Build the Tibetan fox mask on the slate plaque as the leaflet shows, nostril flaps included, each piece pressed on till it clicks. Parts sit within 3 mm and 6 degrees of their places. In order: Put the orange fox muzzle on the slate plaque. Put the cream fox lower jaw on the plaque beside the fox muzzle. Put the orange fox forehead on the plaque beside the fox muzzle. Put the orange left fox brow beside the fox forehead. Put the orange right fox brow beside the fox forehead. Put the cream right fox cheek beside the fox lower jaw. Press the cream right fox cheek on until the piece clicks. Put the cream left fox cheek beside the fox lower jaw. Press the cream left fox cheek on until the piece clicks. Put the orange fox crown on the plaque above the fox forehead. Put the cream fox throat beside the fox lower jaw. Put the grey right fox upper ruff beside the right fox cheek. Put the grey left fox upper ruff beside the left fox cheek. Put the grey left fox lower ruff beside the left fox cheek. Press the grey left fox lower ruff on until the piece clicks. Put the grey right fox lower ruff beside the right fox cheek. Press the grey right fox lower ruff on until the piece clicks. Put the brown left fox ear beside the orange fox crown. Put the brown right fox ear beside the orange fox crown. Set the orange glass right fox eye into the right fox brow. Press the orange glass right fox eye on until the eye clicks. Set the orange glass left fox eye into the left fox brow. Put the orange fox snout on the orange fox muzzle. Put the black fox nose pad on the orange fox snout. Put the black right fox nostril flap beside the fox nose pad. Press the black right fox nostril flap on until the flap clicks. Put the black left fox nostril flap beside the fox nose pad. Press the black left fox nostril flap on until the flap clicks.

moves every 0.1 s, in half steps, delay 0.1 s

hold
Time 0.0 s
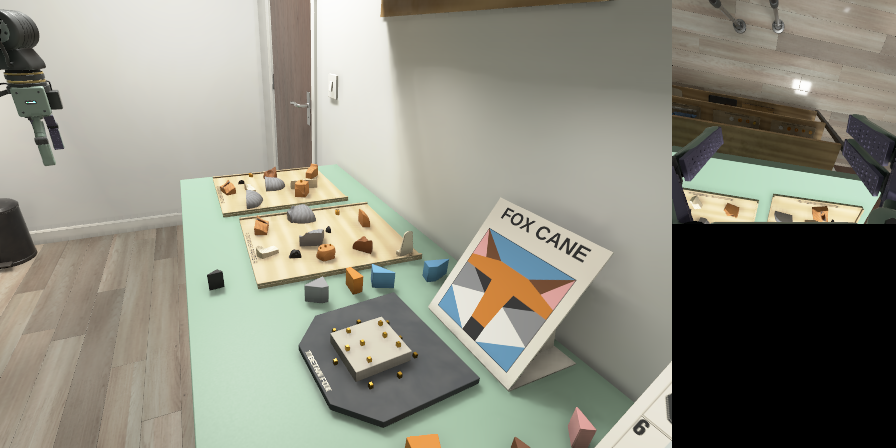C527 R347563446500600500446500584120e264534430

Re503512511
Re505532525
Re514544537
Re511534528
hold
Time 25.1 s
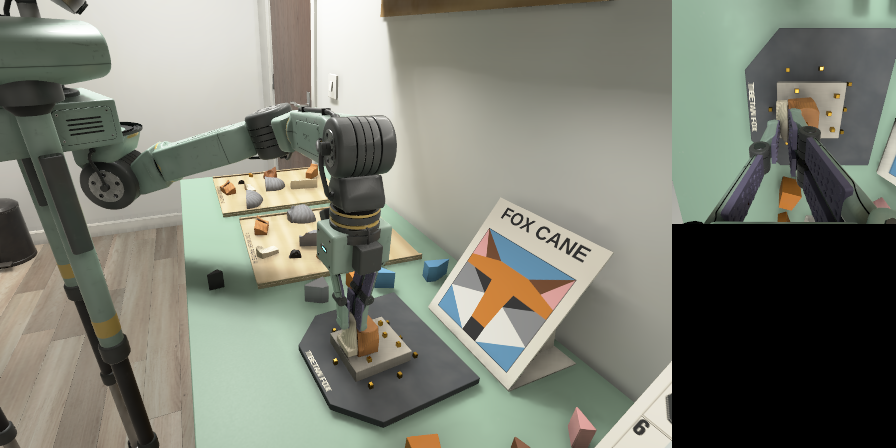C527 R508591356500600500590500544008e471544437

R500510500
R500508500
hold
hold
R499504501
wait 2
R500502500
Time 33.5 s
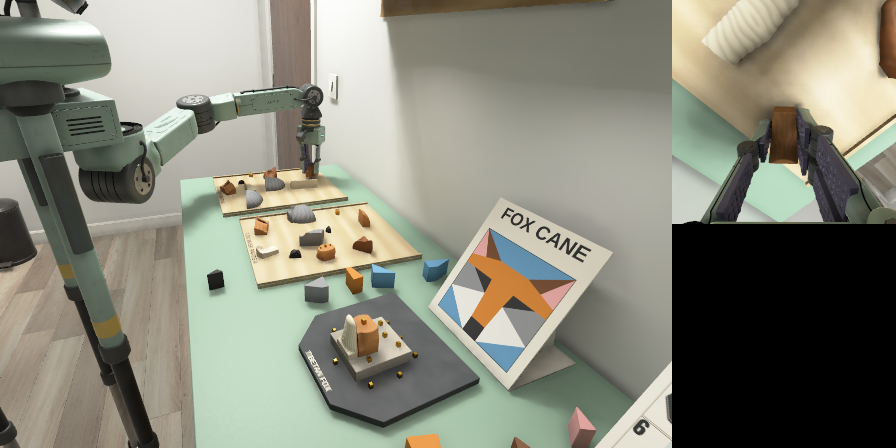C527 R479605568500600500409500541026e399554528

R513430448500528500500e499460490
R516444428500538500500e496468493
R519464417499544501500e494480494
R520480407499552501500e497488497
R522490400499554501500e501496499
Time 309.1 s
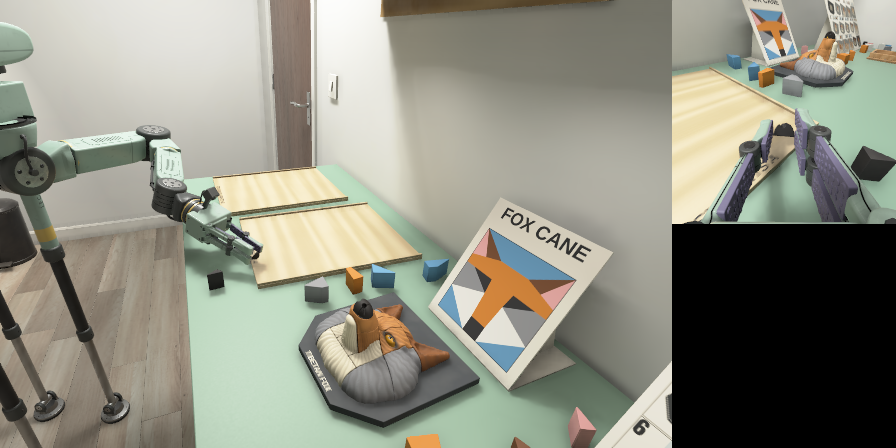C527 R457604424584529455454497411023e362575530

hold
hold
R503508500497516500500
R504514501496528499500
R503516503496524499500
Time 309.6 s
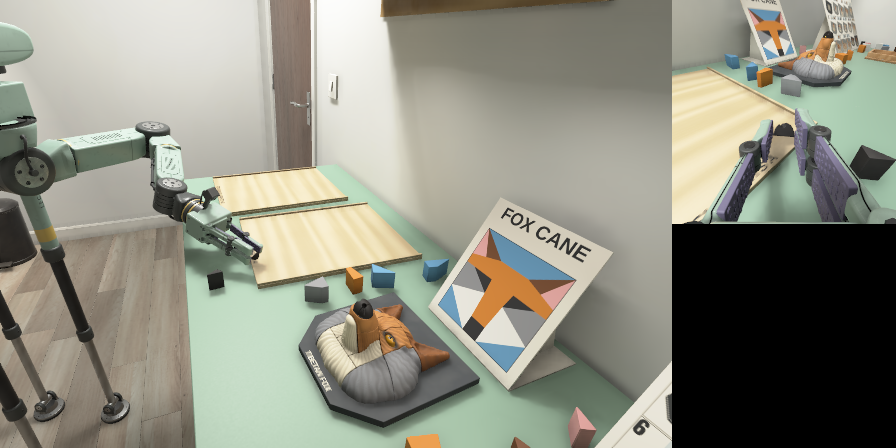C527 R457605423581528449448496415023e360574532

R501514501497514500500
R500508500
hold
hold
hold
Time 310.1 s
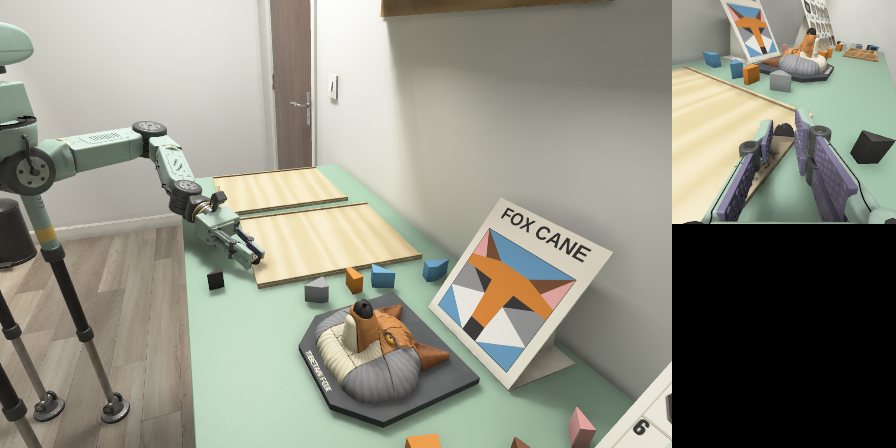C527 R457608424576527441440495420023e359575532

hold
R501500501
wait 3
R500502500
hold
R501504499
hold
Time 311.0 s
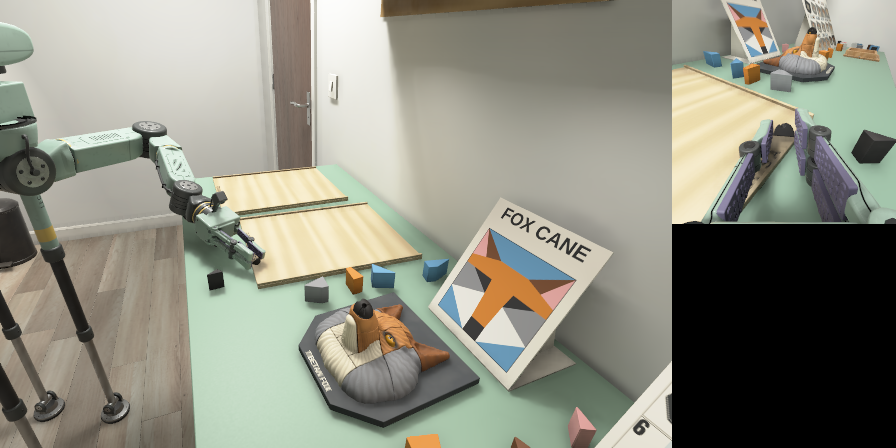C527 R457608424576527441440495420023e359575532

R500504500
hold
R500502500
R500504500
hold
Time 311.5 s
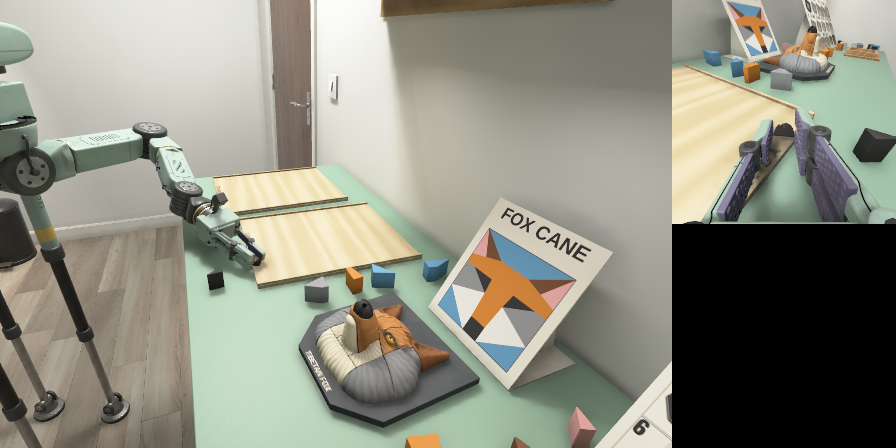C527 R457609424576527441440495420023e359576532

R500502500
R500502500
hold
R500502500
hold
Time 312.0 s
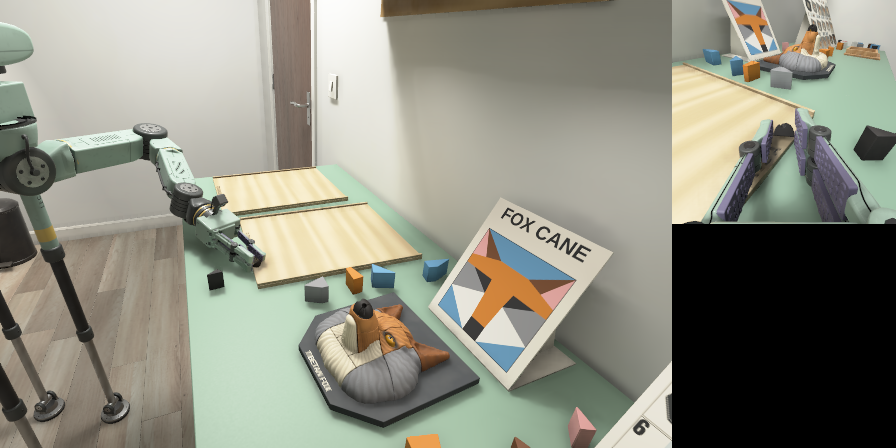C527 R457609424576527441440495420023e359577532

R500502500
hold
R500500500
hold
hold
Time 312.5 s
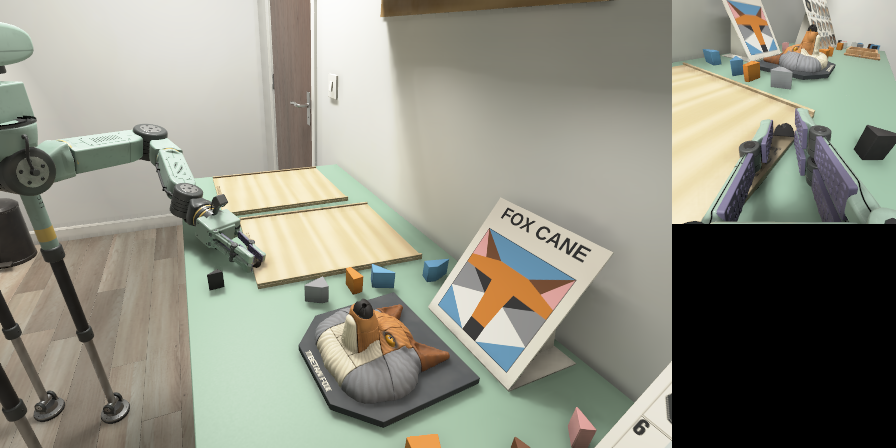C527 R457610424576527441440495420023e359577532

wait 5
R500502500
hold
R500502500501500501500
hold
hold
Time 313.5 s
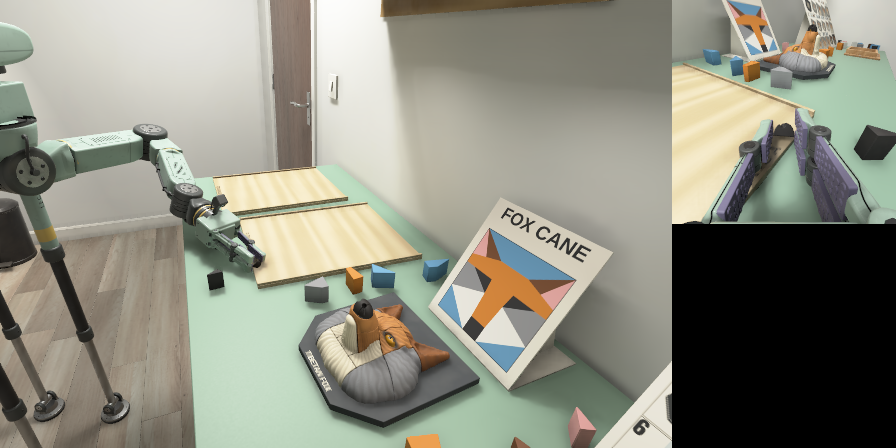C527 R457610424576527441440495420023e359577532

hold
R500504500500500500515
R500504500500500500511
R499502501
hold
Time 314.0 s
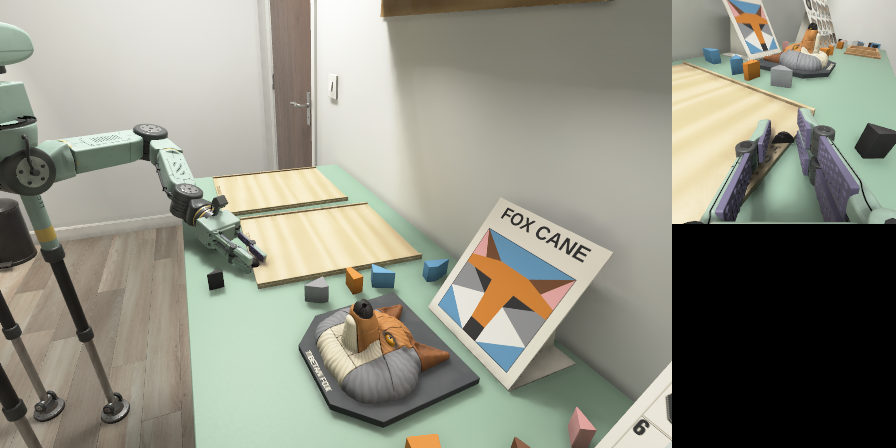C527 R457610424576527441440495420032e359577532

hold
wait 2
R500498500
R500496500
hold
hold
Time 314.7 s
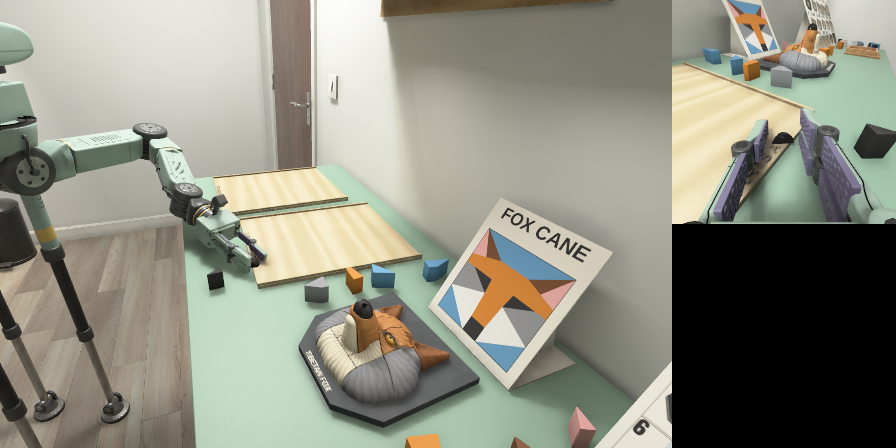C527 R457610424576527441440495420035e359576532

hold
R500476500
R500452500
R500436500504500504500
R501440499507498510497
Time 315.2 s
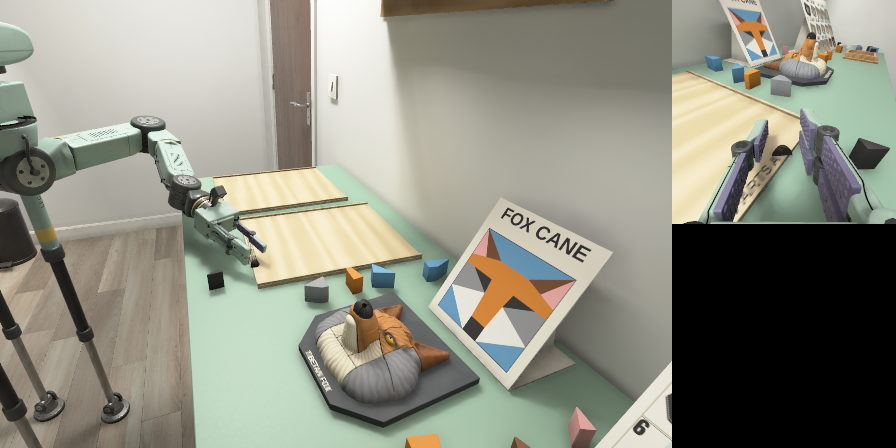C527 R457603424576528441440495420035e359571532

R503460497514498520500e513354465
R503482497521496530500e516330439
R504492499525496534500e513324414
R506494497524496530500e510366419
R507494499520494526500e513432448
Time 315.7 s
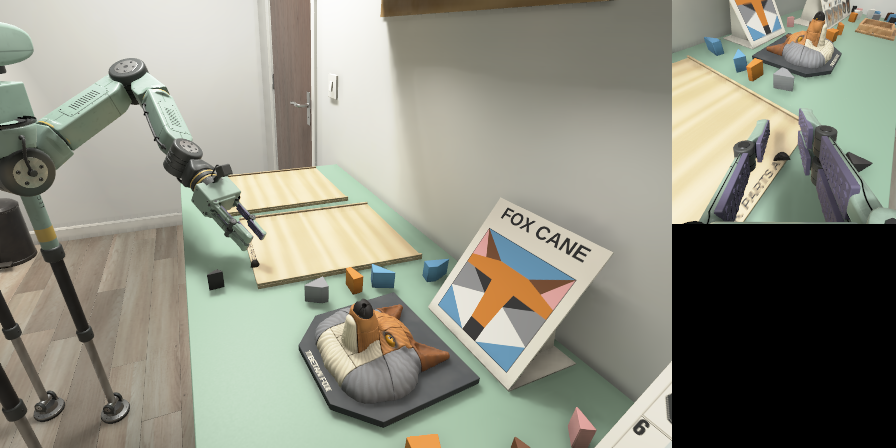C527 R458595424569553450444496418032e362532520

R503498500517494526500e516478473
R501500499518496527500e521490479
R503502497524496536500e541508476
R503502497531494548500e571532469
R501504496535494558500e595552457
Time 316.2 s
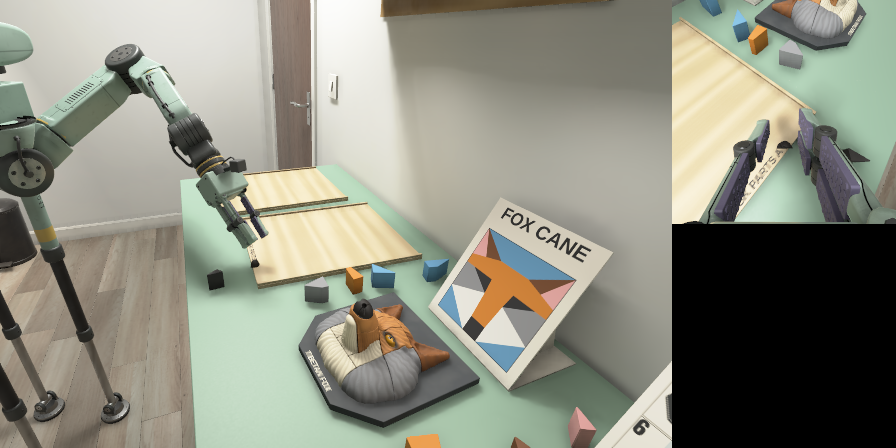C527 R459595423548582469449497414032e372526509

R501504496538492561500e607556434
R501506496536492557500e605556419
R501506496531492551500e591554416
R501514499524494538500e567548431
R501524501517496523500e541538456
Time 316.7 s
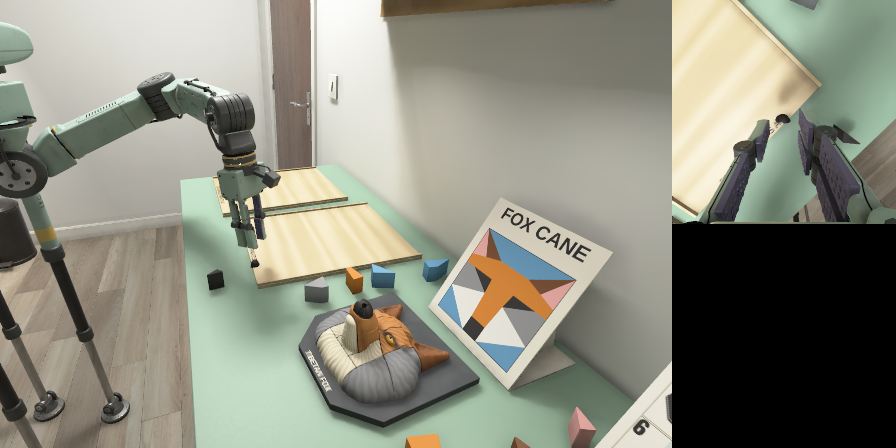C527 R460596422505600497454499411032e396540491

R501522501508498511500e520524480
R500510500503498503500e507510493
hold
R500500500
hold
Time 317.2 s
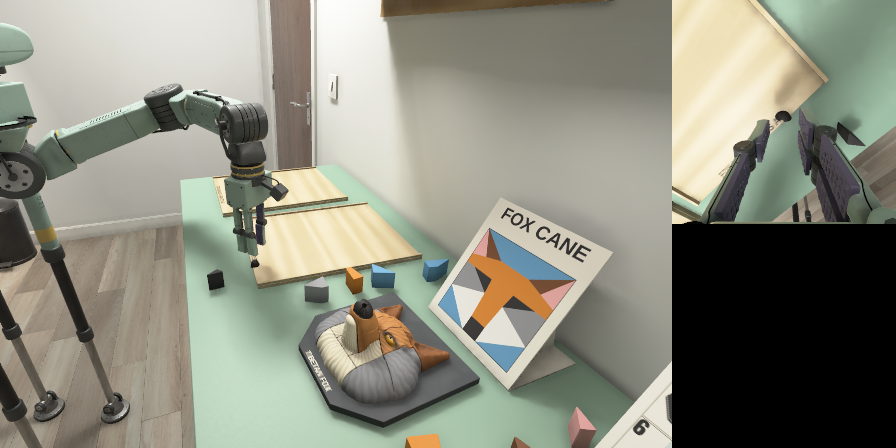C527 R460599422500600500455500410032e398543488

R501514501
R503532500500498500500
R503546500
R503548500e504520504
R501536501e501512504
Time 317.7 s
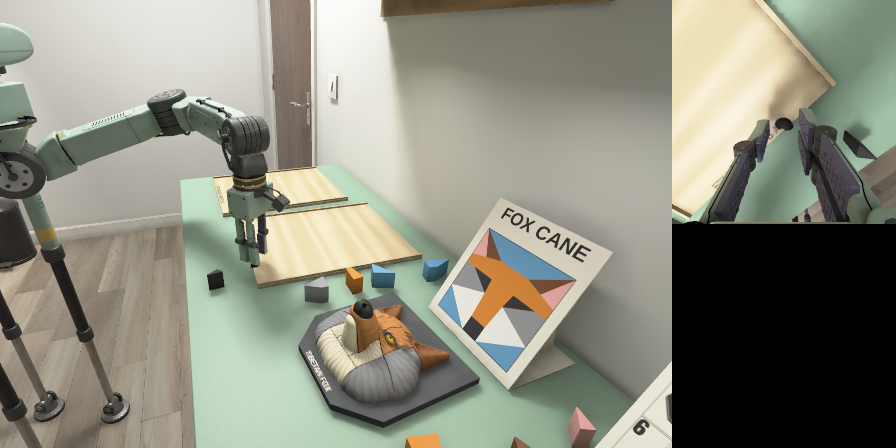C527 R460606422500600501456500410032e399546489

R500518500
hold
hold
R500500500500500500487
hold
hold
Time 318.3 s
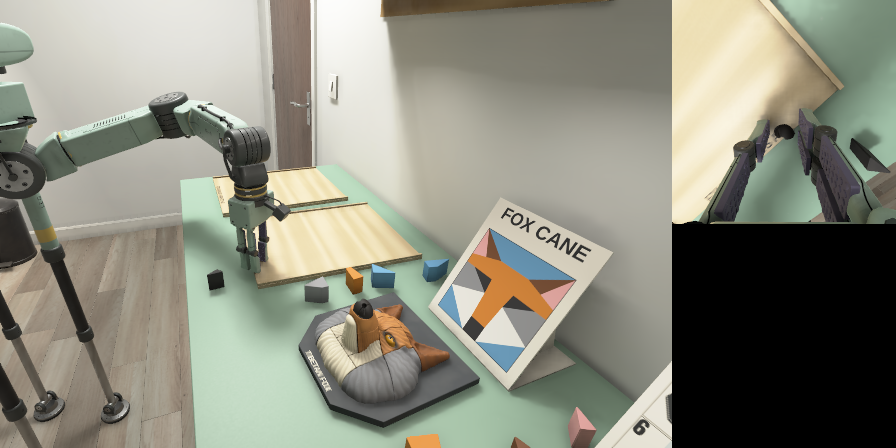C527 R460609422500600500456500410031e399548489

hold
hold
hold
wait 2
R500476500
R500452500
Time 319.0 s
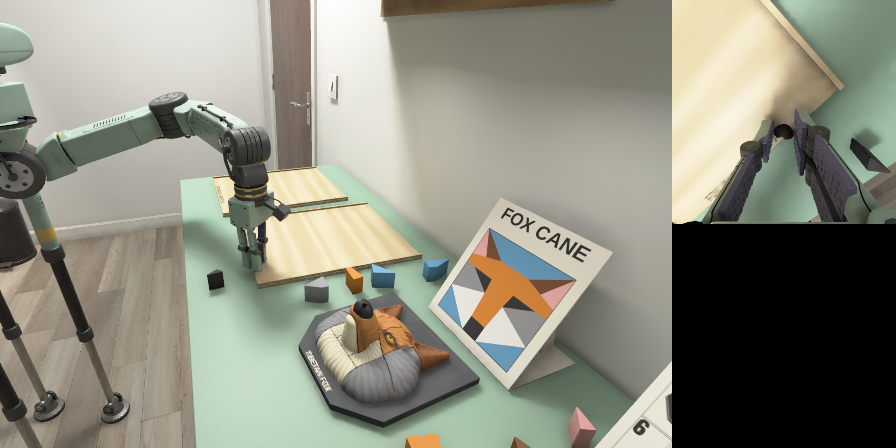C527 R460609422500600500456500410022e399548489

R501438501500494500500e493470493
R506436500500484500500e494468489
R513450501500466500500e497472486
R521464504500448500500e500478483
R525478506500438500500e502484482
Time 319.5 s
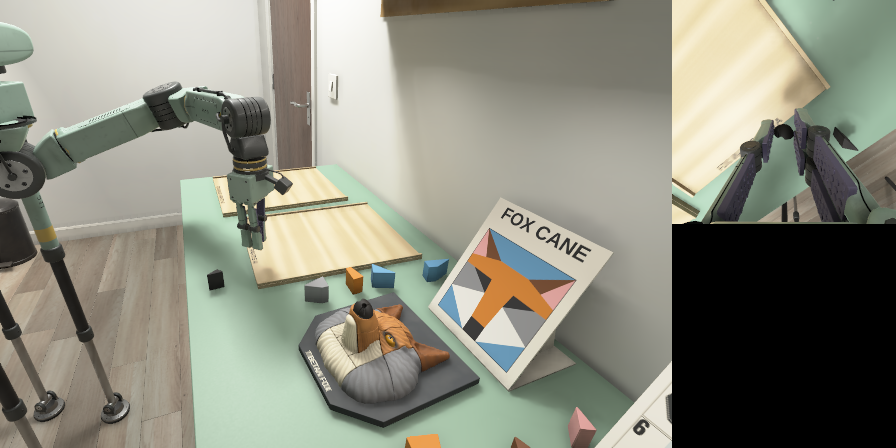C527 R461595422500600500468500405022e398541487

R525484506500436500500e503486480
R525488503500432500500
R527492504501430499500e510510485
R525500506501434499500
R525506506500432500500
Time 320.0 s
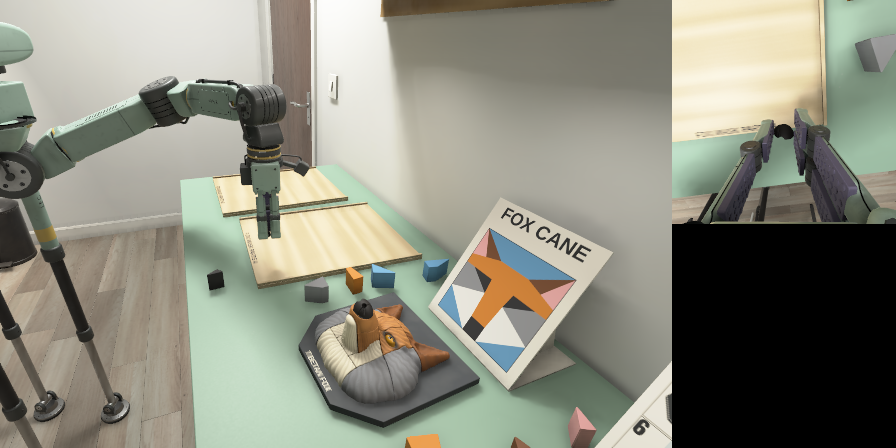C527 R468591424500600500527500404022e400539482

R524508504499436499500
R523510503500440497500
R520510506501448499500e504498487
R516508504500458500500e504496487
R510502501500476500500
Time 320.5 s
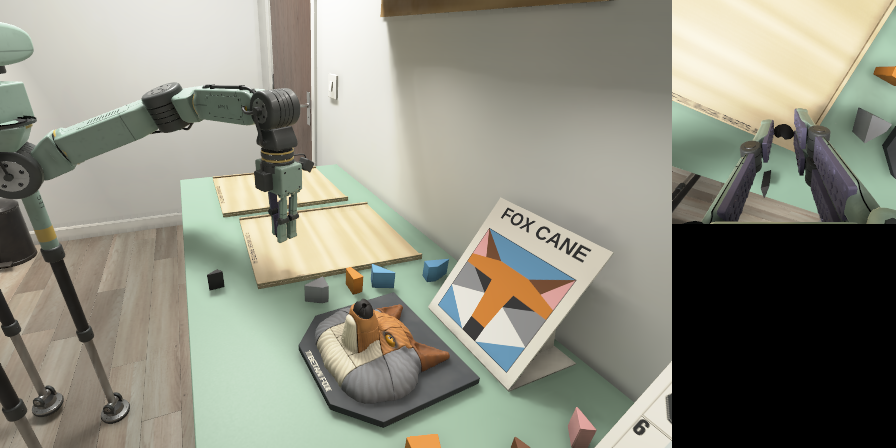C527 R474593425500600500575500434022e402541478

hold
R500500500
hold
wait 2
B504498497
B514493487
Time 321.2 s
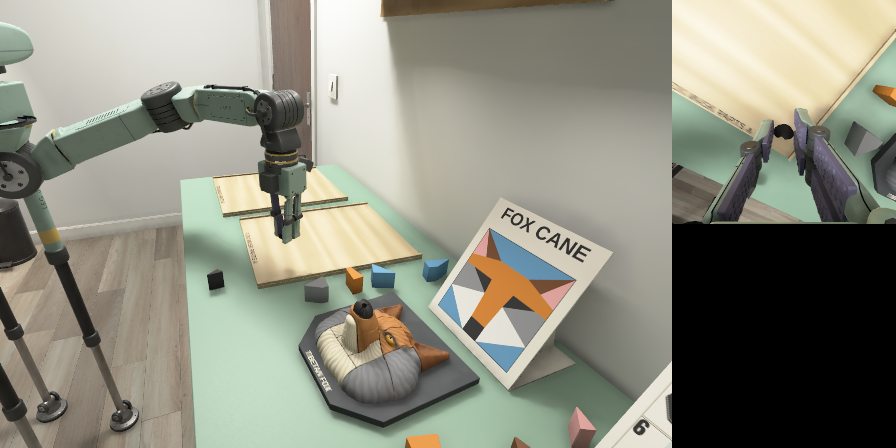C527 R476593425500600500581500442022e402541477

B528486474
B540480462
B547476456
B549475454
B544478459
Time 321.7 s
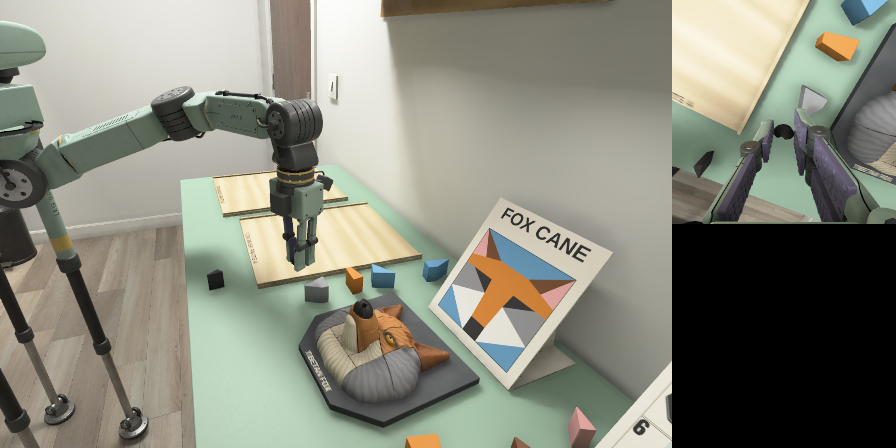C527 R487593395500600500575500434022e419541454

B534483467
B520489480
hold
hold
hold
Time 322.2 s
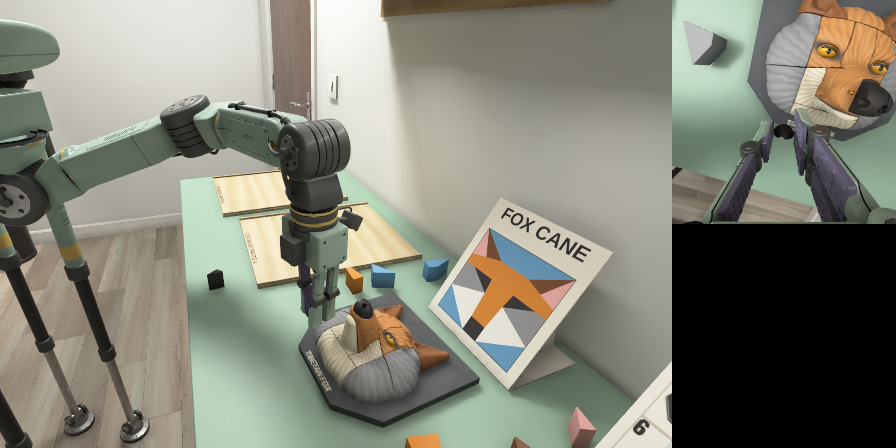C527 R495594363500600501568501427022e434541429

hold
hold
hold
hold
hold
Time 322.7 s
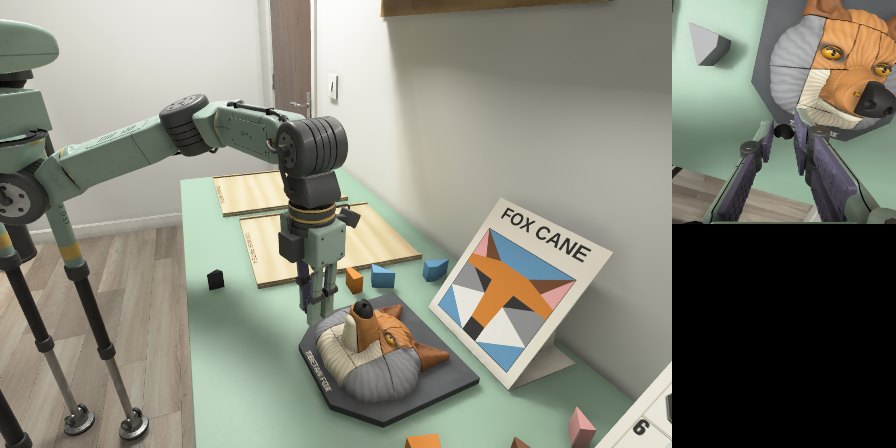C527 R495593365500600500568500427022e433541430

R506484500497484503500
R511466500494466506500
R518450499490450510500
R524444499487438510500e496486476
R527444499486432508500
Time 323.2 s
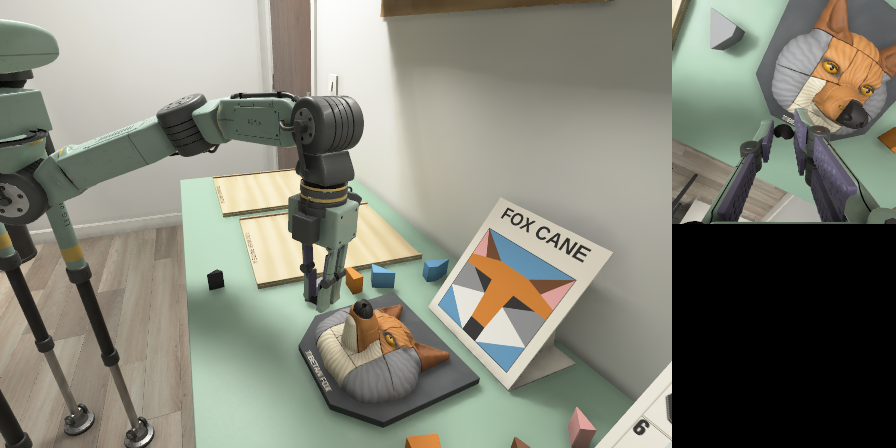C527 R498586364495600494586501448022e433540428

R527450499484430507500
R527464499483430503500
R528478500482428501500e493488527
R527488499482430498500e494496540
R528496500482432498500e495506547
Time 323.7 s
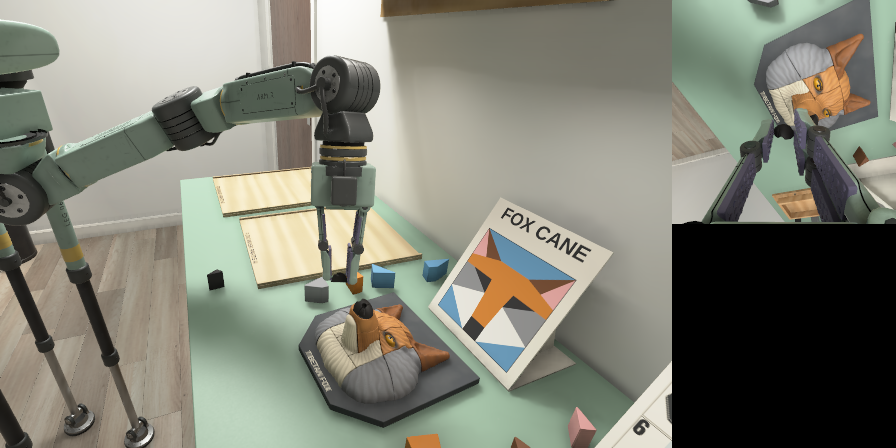C527 R505575364501597477599502512022e432537427

R525506500483436497500e501520550
R521514502487446496500e500520545
R514526500493466496500
R506534500496486499500
R501526499
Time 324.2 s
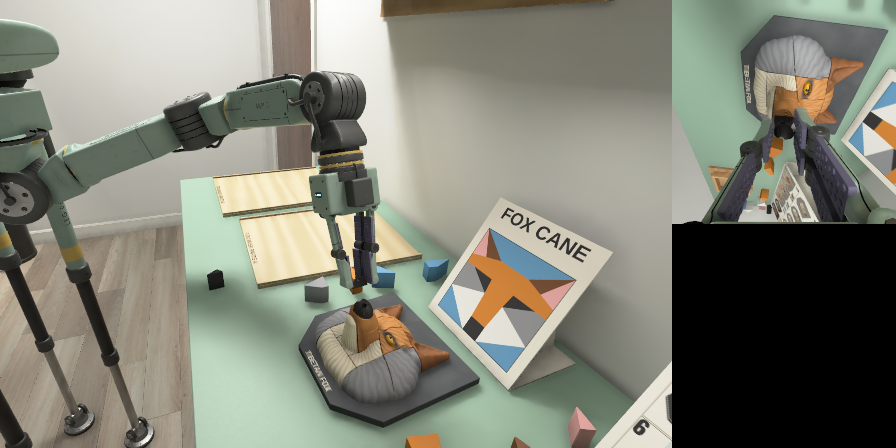C527 R510579364516594470584503554022e432541438

R500510500
hold
hold
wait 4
R499500501
hold
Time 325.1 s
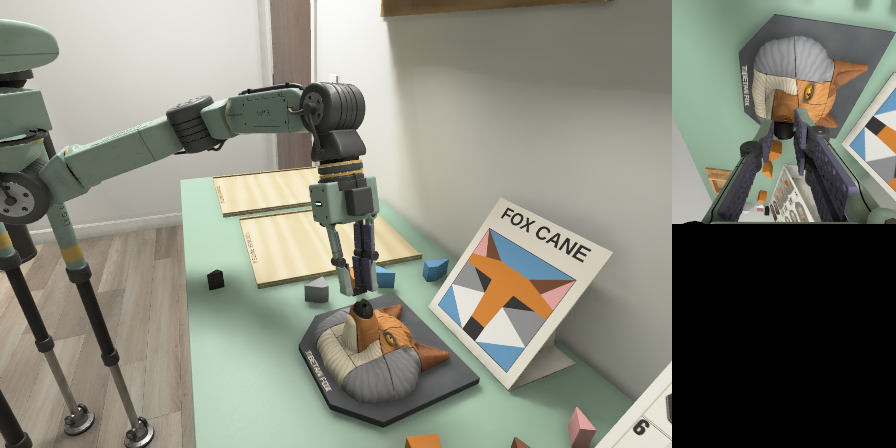C527 R510581364516594470584503554022e432542439

hold
hold
R501510499
R500518497
R500518497499498499500
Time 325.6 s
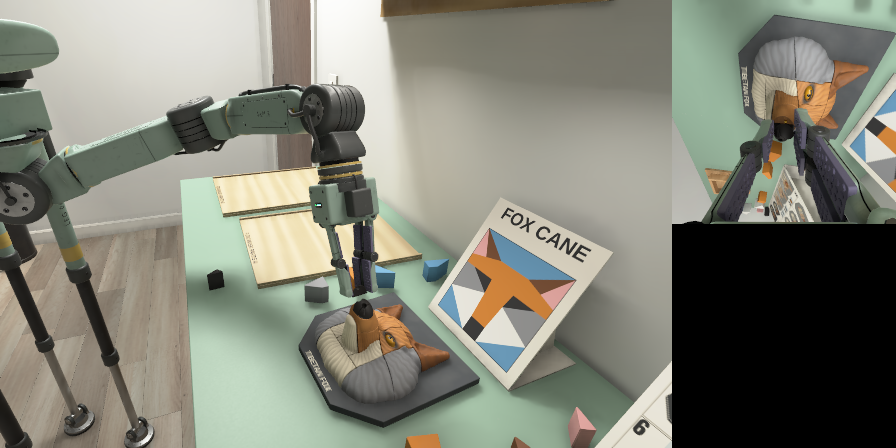C527 R510583364516594470584503554022e432543440

R501510499
R500506500500500500500
R500506500
hold
R500502500
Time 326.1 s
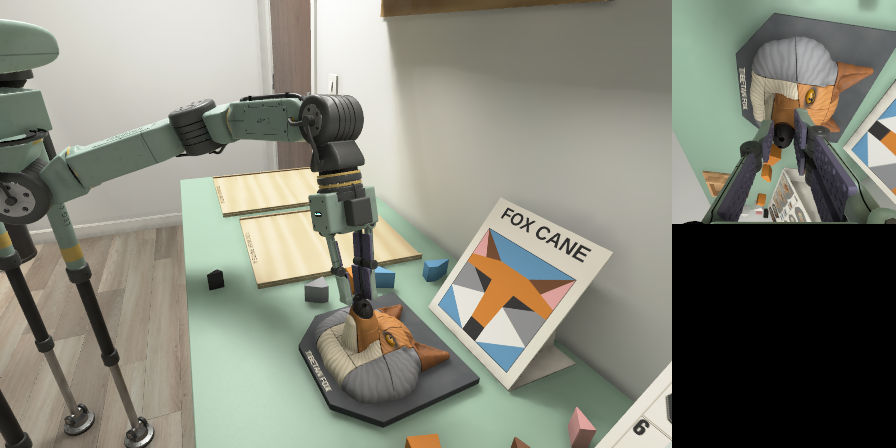C527 R510585364517594470584503555022e433544441

R500502500
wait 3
R500500500
hold
R500502500
hold
hold
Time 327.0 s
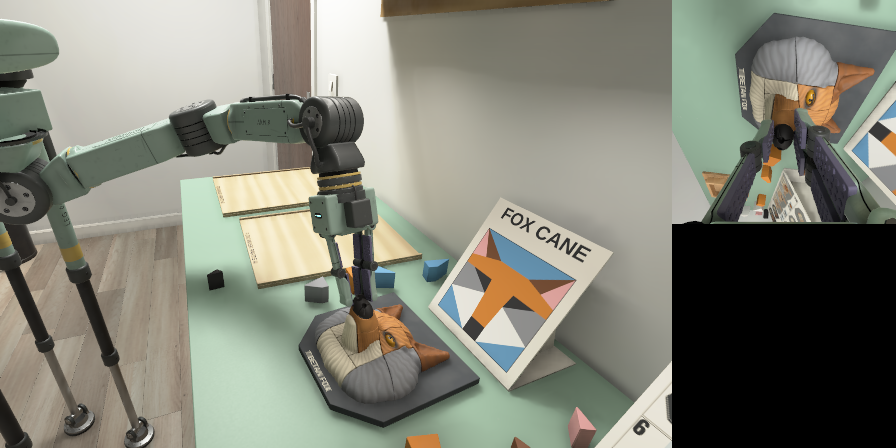C527 R510586364517594469584503555022e433544441

hold
R500502500
hold
hold
R500502500
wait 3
R500500500500500500514
R500500500500500500507
hold
hold
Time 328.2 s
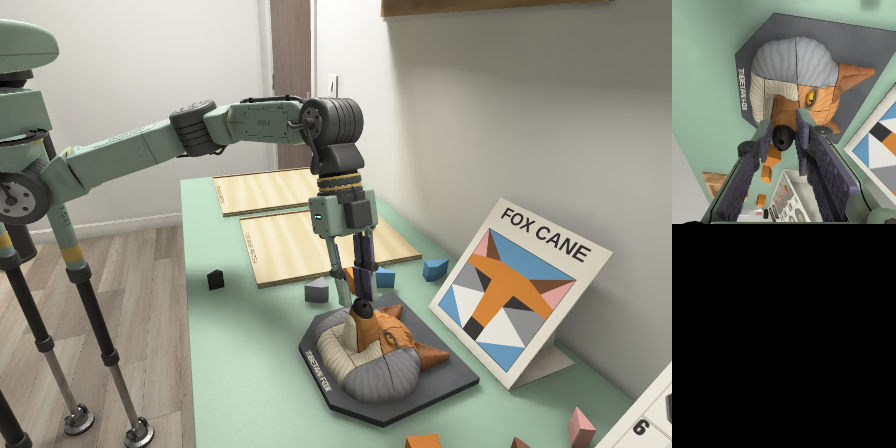C527 R510586364517594469584503555029e433545441

hold
hold
R500490500501502499500
R500480500
R500478500501502499500
R501482501
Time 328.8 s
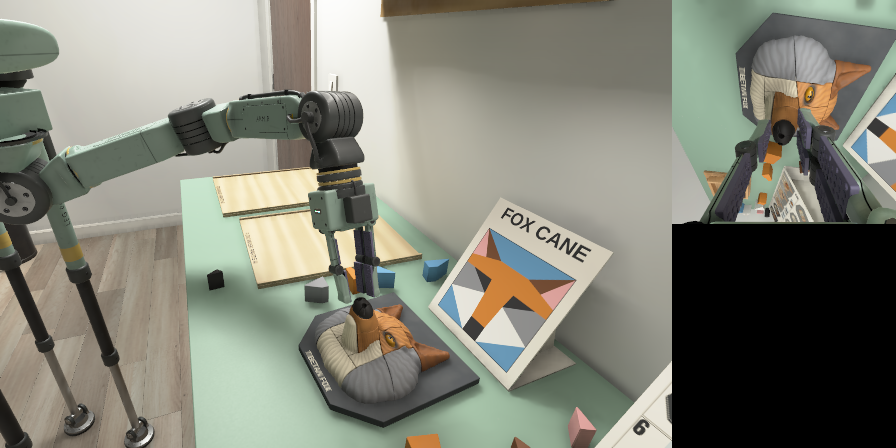C527 R510583364517594470584502554029e432543440

R506488506
R511494509e500494492
R518500513e501498490
R520502514e504502490
R515506510
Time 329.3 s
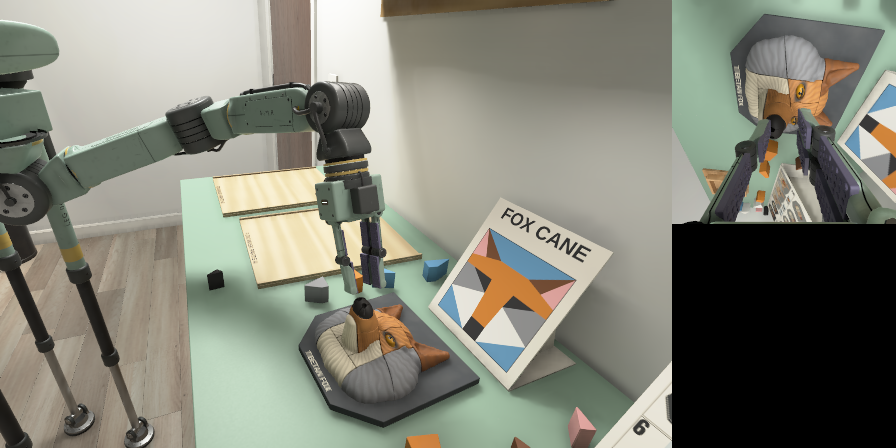C527 R513581366517594470584502554029e432542438

R510510507
R504510504
R501510501
R500510500
R500510500
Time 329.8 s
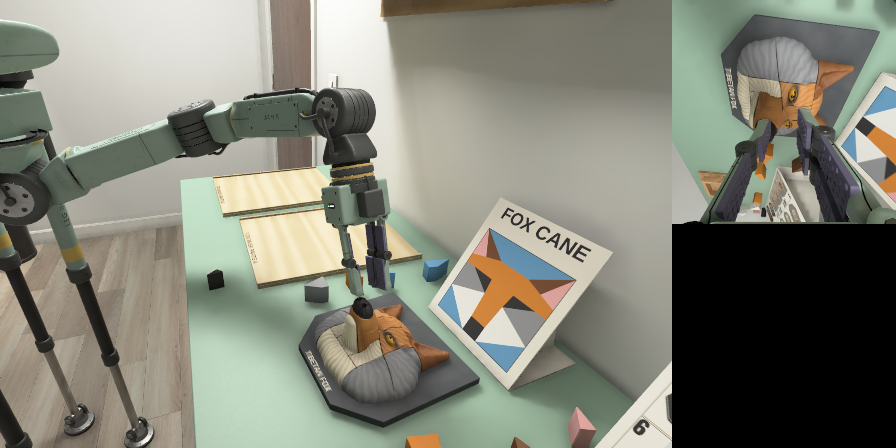C527 R515583367517594470584502554029e433544438

hold
hold
hold
hold
R500482500501500501500
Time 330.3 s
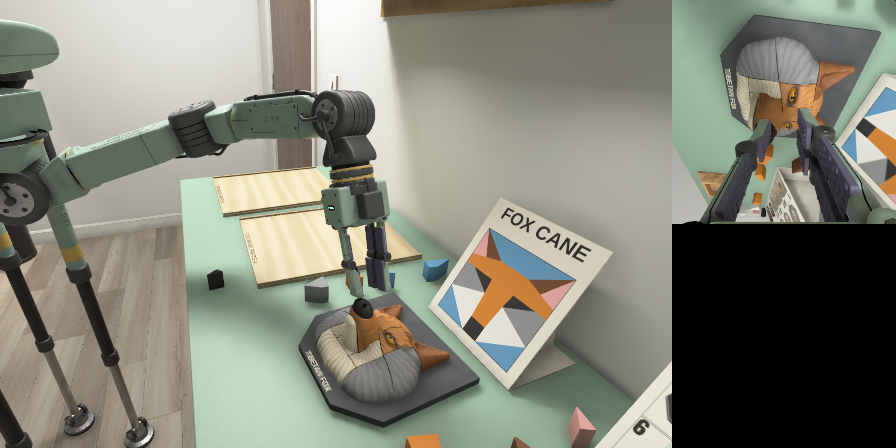C527 R515584367517594470584502554029e433544439

R493460501506500503531
R473438507513500507500
R453430515523500511500e488446465
R440438519531500517500e485444456
R440456519532500519500e488458456
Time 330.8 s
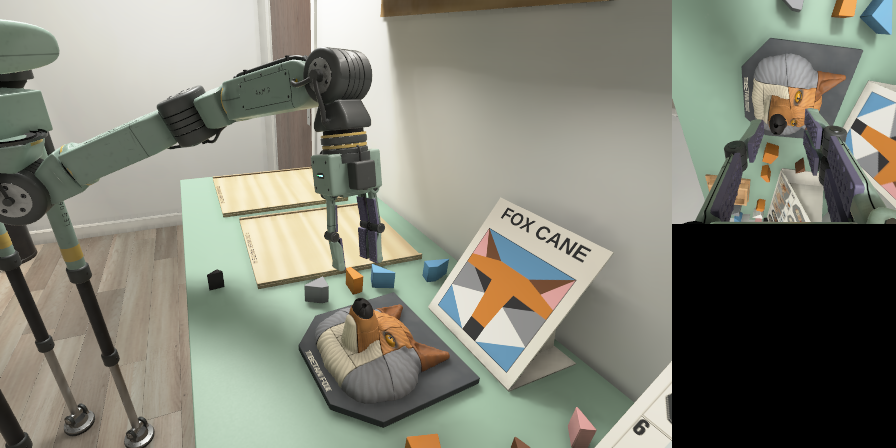C527 R508571370511598481584501554049e431537433

R449474517527500516500
R460486514521500513500
R476494510514500509500
R491500503
hold
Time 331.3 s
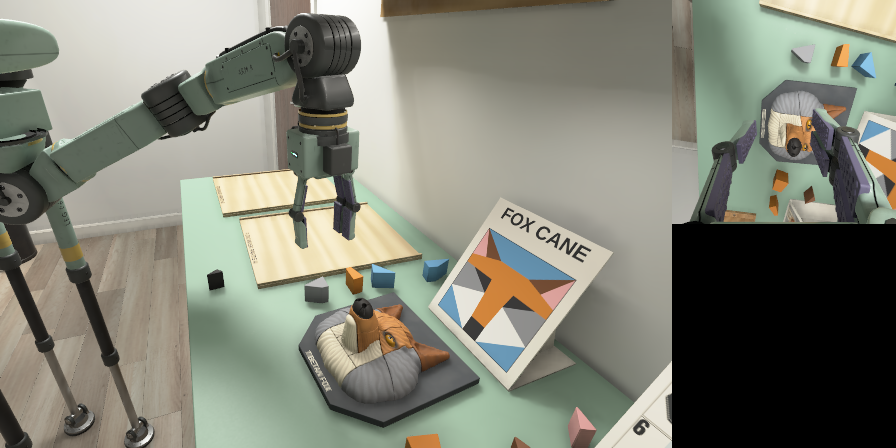C527 R498566373500600500584500554060e429531427

hold
hold
hold
hold
hold
